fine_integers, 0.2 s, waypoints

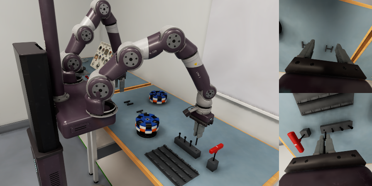R 444 -400 125, 0 0 -100, 1 100 0, 9. L 356 186 163, -1 0 -100, 1 100 0, 70. Base. Camera -246 -859 669, 54 73 -41, 81 -58 4
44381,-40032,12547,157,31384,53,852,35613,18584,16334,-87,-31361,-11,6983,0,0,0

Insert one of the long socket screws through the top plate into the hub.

43652,-36310,15404,140,31409,79,0,35609,18581,16340,-88,-31365,-1,6983,-3,-4,1
